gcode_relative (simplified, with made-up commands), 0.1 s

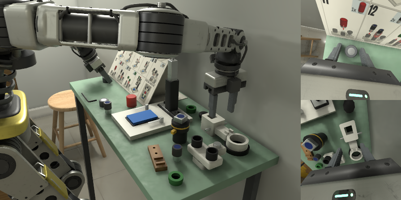R 552 -279 96, 1 2 -100, 100 2 1, 56. L 362 306 18, 50 2 -87, 5 -100 0, 56. Base. Camera 78 -847 484, 36 82 -44, 92 -40 -1

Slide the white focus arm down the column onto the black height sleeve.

T1 G91 G1 X1.1 Y-2.0 Z-4.6 A0.1 B0.3 C0.9 S55.8
